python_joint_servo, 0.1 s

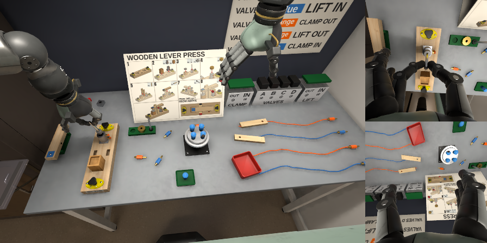R joints 140 31 -131 99 -73 39 58, 535 -232 341, 0 0 -100, 0 100 0, 126, tips 0 -75 145, 23 74 147, 0 74 147, -23 74 147. L joints 118 48 -126 110 -65 2 -120, 544 285 160, 18 2 -98, 1 -100 -2, 2, tips 0 12 144, 23 -79 144, 0 -9 146, -23 -78 145. Torso joints 791. Base. Camera 130 -6 661, 61 -6 -79, -9 -100 0
right.servo_j([2.446, 0.547, -2.288, 1.735, -1.276, 0.676, 1.020])
right.gripper.move(0.126)
right.move_thumb(0.000, -0.075, 0.145)
right.move_index(0.023, 0.074, 0.147)
right.move_middle(0.000, 0.074, 0.147)
right.move_ring(-0.023, 0.074, 0.147)
left.servo_j([2.051, 0.837, -2.201, 1.928, -1.137, 0.038, -2.101])
left.gripper.move(0.002)
left.move_thumb(0.000, 0.012, 0.144)
left.move_index(0.023, -0.079, 0.144)
left.move_middle(0.000, -0.009, 0.146)
left.move_ring(-0.023, -0.078, 0.145)
torso.move(0.791)
base.move(0.000, 0.000, 0.000)

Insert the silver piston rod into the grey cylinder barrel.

right.servo_j([2.447, 0.547, -2.287, 1.736, -1.276, 0.676, 1.021])
left.servo_j([2.037, 0.807, -2.205, 1.934, -1.151, 0.005, -2.058])
left.gripper.move(0.000)
left.move_thumb(0.000, 0.001, 0.140)
left.move_index(0.023, -0.079, 0.145)
left.move_middle(0.000, 0.007, 0.138)
